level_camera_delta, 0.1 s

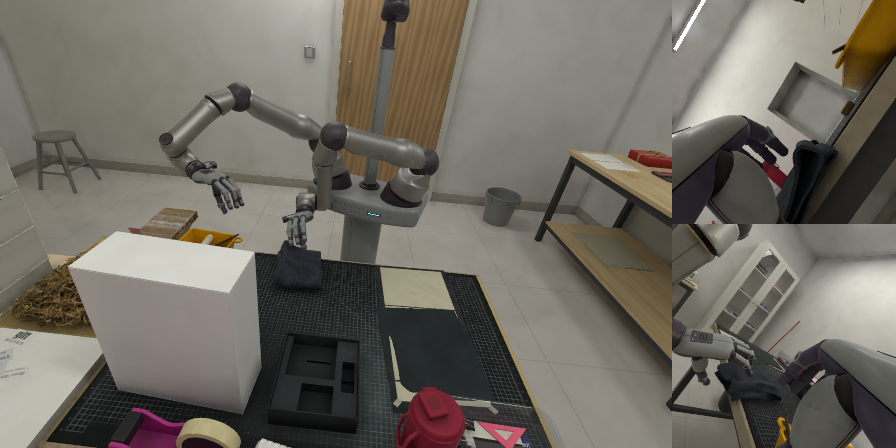R -304 534 985, 46 83 -33, 66 -56 -49, 76, tips 17 5 137, 27 97 138, 6 98 137, -16 98 134. L -73 636 923, 20 56 -80, 26 76 60, 95, tips 16 4 137, 28 -107 138, 5 -107 138, -17 -107 134. Camera 654, 4 50 86, 100 -7 0

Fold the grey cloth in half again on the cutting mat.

R500500500500500500501t500500500i500500500r500499500 L500504490498497500511t500505500i501495500m500494500r499494500
